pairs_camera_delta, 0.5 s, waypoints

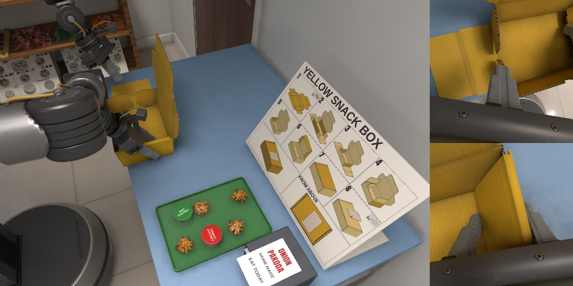R -187 11 900, 53 41 74, 29 73 -61, 58. L -311 -210 961, 45 67 59, -13 70 -70, 0. Base. Camera 1528, 0 -64 -77

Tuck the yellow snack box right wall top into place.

R: position x=+0 y=+1 z=+1 rotation rx=+0.2 ry=+0.2 rz=-0.4 grip=-1 | L: position x=+12 y=+5 z=-1 rotation rx=-4.3 ry=+14.2 rz=+6.2 grip=+51 | base forward=+0 left=+0 turn_left=+0.0
